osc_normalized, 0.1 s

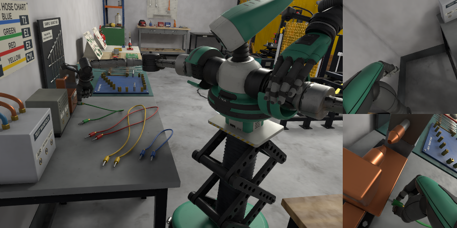R 522 -637 57, 26 10 -96, -43 -88 -21, 4, tips 15 33 124, 16 57 126, 6 45 62, -10 44 55, -22 43 50. L 338 351 363, 0 0 -100, -100 0 0, 96, tips 15 12 123, 21 -106 124, 4 -106 125, -13 -107 122, -28 -104 102. Base. Camera 880 645 520, -56 -74 -38, -81 58 5

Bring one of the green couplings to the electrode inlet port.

[0.000, 0.000, 0.000, 0.000, 0.000, 0.000, 1.00, 0.004, 0.019, -0.007, 0.006, -0.019, -0.013, 0.000, 0.000, 0.000, 0.000, 0.000, 0.000, 0.000, 0.000, 0.000, 0.000, 0.000, 0.000, 0.000, 0.000, 0.000, -1.00, 0.000, 0.000, 0.000, 0.000, 0.000, 0.000, 0.000, 0.000, 0.000, 0.000, 0.000, 0.000, 0.000, 0.000, 0.000, 0.000, 0.000, 0.000]
